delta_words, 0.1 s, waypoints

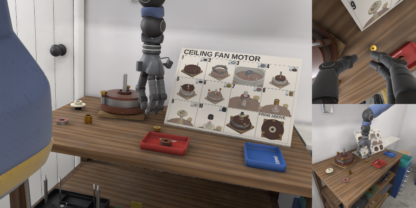R -8 272 961, 0 100 1, 51 0 -86, 33, tips 0 -29 177, 15 27 179, -15 27 178. Base. Camera 350, 2 26 96, 100 -7 0

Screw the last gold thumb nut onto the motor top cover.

R right 23 down 16 near 15 ccw 33 open 1t500501500i500500500m500500501 B500501500
